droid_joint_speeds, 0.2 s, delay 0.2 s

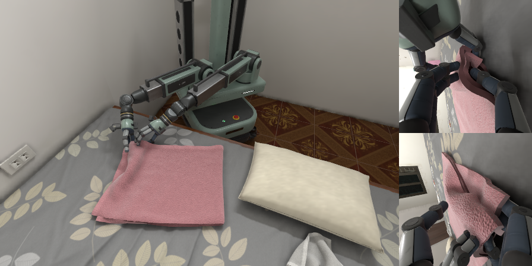R joints 71 91 69 57 -62 108, 422 -680 53, 86 -20 -47, -46 11 -88, 70, tips 0 -41 146, 12 46 147, -12 46 147. L joints -63 89 226 25 -26 -27, 396 -623 51, 24 -88 -41, -10 39 -91, 17, tips 0 17 144, 12 -17 146, -12 -17 146. Torso joints 83. Camera 1068 -612 775, -63 28 -73, 39 92 1

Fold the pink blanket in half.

[0.00, 0.00, 0.000, 0.00, 0.00, 0.00, 0.46, 0.000, 0.000, 0.000, 0.000, -0.019, 0.001, 0.000, -0.019, 0.001, 0.00, 0.02, 0.005, -0.02, -0.02, 0.02, 0.70, 0.000, -0.010, -0.002, 0.000, 0.000, 0.000, 0.000, 0.011, -0.004, 0.000]
